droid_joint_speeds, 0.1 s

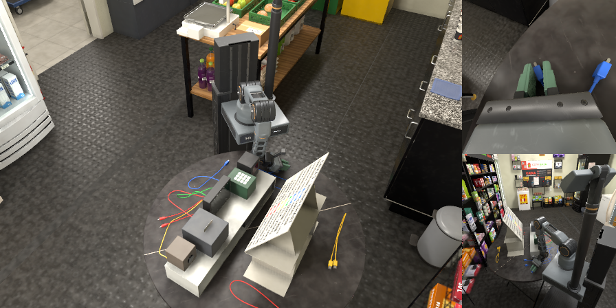R joints 11 63 130 97 61 -14, 340 113 26, 15 85 -50, 98 -18 0, 17. Torso joints 520. Base. Camera 1545 -642 1535, -66 24 -72, 33 94 1

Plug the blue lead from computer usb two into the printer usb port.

[0.00, 0.00, 0.00, 0.00, 0.00, 0.00, 1.00, 0.000, 0.000, 0.000, 0.00]
